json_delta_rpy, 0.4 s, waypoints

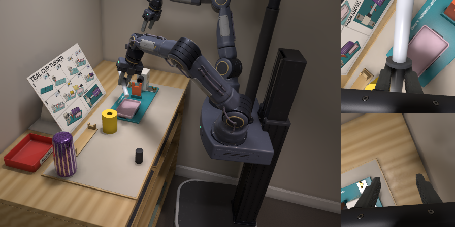R 518 -444 301, 30 -16 -94, -47 -88 0, 60. L 564 -2 182, 32 -5 -94, -88 -38 -28, 20. Base. Camera 313 1292 892, 1 -84 -55, -99 -7 9

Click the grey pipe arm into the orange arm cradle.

{"right": {"position": {"x": 0.0, "y": 0.8, "z": 0.3}}, "left": {"position": {"x": -25.9, "y": -46.6, "z": -58.6}, "rotation": {"roll": 9.6, "pitch": 0.3, "yaw": -28.9}, "grip": 0.00}}
